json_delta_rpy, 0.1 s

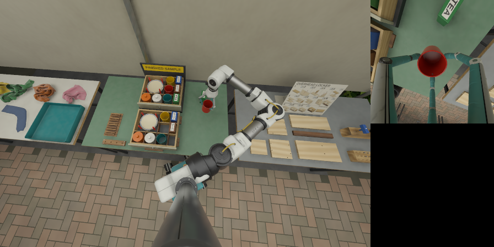R 408 -410 219, 0 0 -100, -54 -84 0, 72, tips 0 -42 199, 37 22 199, -37 22 199. Base. Camera 36 -29 1084, 33 -16 -93, -44 -90 0

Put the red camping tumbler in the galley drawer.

{"arm": {"position": {"x": 2.0, "y": 24.4, "z": 0.2}, "grip": 0.33}}
